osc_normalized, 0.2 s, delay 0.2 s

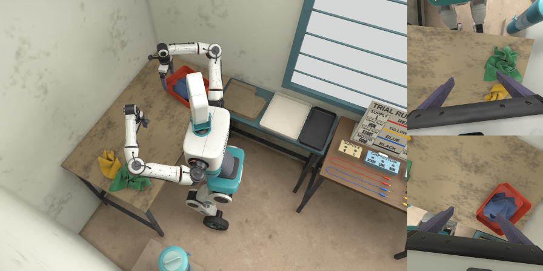R 382 -360 1108, 0 0 -100, 0 -100 0, 128. L 439 40 1050, 0 0 -100, 0 100 0, 128. Base. Camera -213 855 2596, 16 -49 -85, -97 -24 -4

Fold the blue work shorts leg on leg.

[-0.002, -0.002, -0.001, 0.000, 0.000, 0.000, -1.00, 0.003, -0.001, 0.000, 0.000, 0.000, 0.000, -1.00, 0.000, 0.000, -0.150]
